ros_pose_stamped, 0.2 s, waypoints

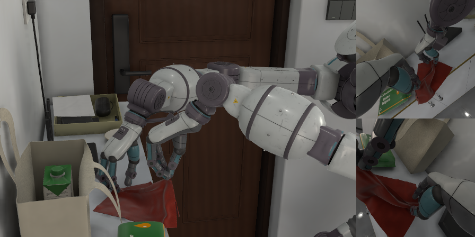R 961 182 993, -1 0 -100, 84 54 -1, 24, tips 21 36 153, 30 80 155, 5 80 154. L 853 293 1081, 0 1 -100, -99 14 0, 0, tips 21 -52 153, 31 -62 155, 8 -59 154. Camera 1044 1404 1679, -18 -91 -37, -98 19 1
right_pose: {position: {x: 0.9611, y: 0.1817, z: 0.9930}, orientation: {x: -0.478, y: -0.878, z: 0.003, w: 0.004}}
right_gripper: {position: 0.0238}
right_thumb: {thumb_x: 0.0210, thumb_y: 0.0358, thumb_z: 0.1527}
right_index: {index_x: 0.0296, index_y: 0.0801, index_z: 0.1546}
right_middle: {middle_x: 0.0054, middle_y: 0.0799, middle_z: 0.1541}
left_pose: {position: {x: 0.8529, y: 0.2928, z: 1.0814}, orientation: {x: -0.654, y: 0.756, z: 0.003, w: 0.000}}
left_gripper: {position: 0.0000}
left_thumb: {thumb_x: 0.0209, thumb_y: -0.0524, thumb_z: 0.1531}
left_index: {index_x: 0.0311, index_y: -0.0617, index_z: 0.1545}
left_middle: {middle_x: 0.0080, middle_y: -0.0589, middle_z: 0.1536}

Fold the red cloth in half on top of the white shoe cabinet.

right_pose: {position: {x: 0.9615, y: 0.1834, z: 0.9830}, orientation: {x: -0.479, y: -0.878, z: 0.001, w: 0.002}}
right_gripper: {position: 0.0237}
right_thumb: {thumb_x: 0.0210, thumb_y: 0.0352, thumb_z: 0.1527}
right_index: {index_x: 0.0305, index_y: 0.0803, index_z: 0.1547}
left_pose: {position: {x: 0.8528, y: 0.2919, z: 1.0818}, orientation: {x: -0.650, y: 0.760, z: 0.004, w: 0.002}}
left_thumb: {thumb_x: 0.0256, thumb_y: -0.0856, thumb_z: 0.1372}
left_index: {index_x: 0.0279, index_y: -0.0392, index_z: 0.1435}
left_middle: {middle_x: 0.0069, middle_y: -0.0490, middle_z: 0.1483}
